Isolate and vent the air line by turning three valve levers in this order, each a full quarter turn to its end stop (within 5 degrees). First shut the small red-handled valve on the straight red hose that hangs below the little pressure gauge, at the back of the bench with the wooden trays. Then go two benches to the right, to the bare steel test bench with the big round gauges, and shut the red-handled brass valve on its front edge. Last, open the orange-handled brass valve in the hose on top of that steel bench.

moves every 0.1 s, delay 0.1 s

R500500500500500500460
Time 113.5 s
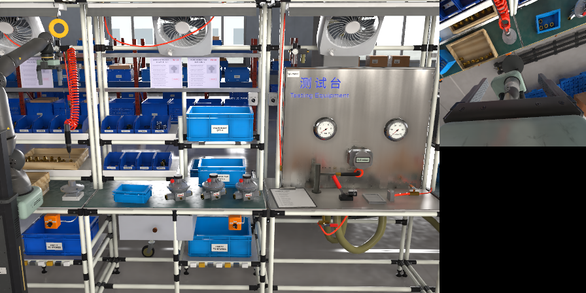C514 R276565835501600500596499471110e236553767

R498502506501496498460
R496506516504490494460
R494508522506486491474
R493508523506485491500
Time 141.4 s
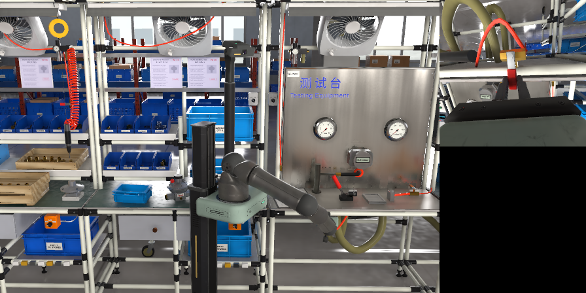C514 R644741811517514598401501517018e591678695

hold
hold
R500500500500500499526
hold
hold
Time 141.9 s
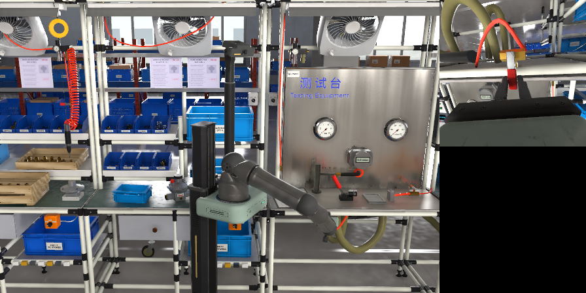C514 R643741812517514598401501517044e591678695

hold
hold
R499499492499501497500
R497498479499501496500
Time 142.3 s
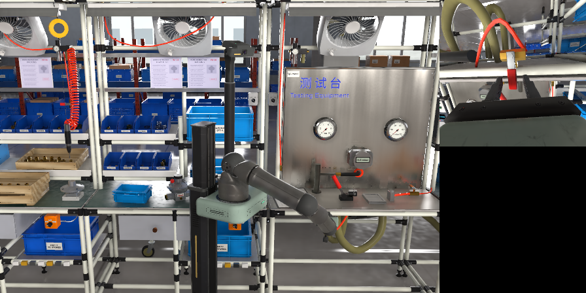C514 R643741811517514598401502517044e591678695

R501494473496500500500
R507490476490499506500
R515485482486500510500
R522482489484501510500
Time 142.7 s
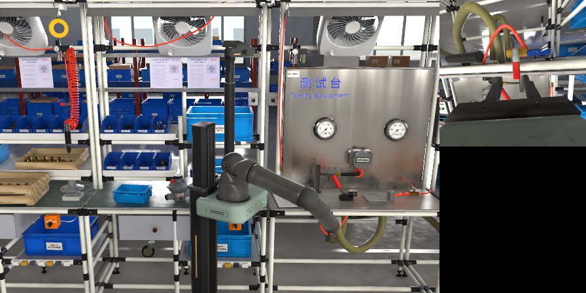C514 R645738801517525595401500517044e591669689

R528478497484503510500
R532476503485505510500
R536475508486507509500
R539473513486509508500
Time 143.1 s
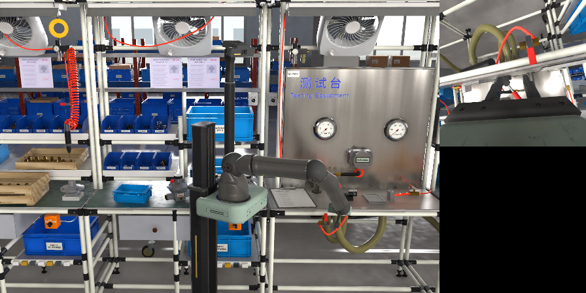C514 R658728800516548586404490524044e600641700

R539472516486510507500
R538471517486511505500
R536471518486512503500
R534472518486513502500
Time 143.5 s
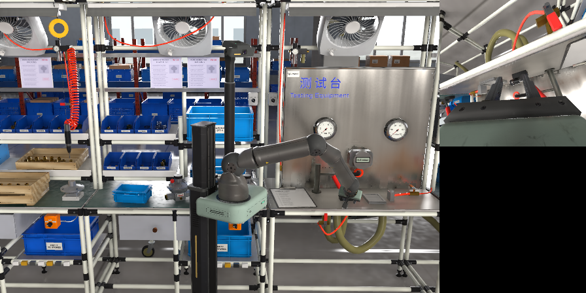C514 R675716806523567571410488541044e604619725

R531473517487514500500
R528474515487514498500
R519481510490510497500
R508492505495505498500
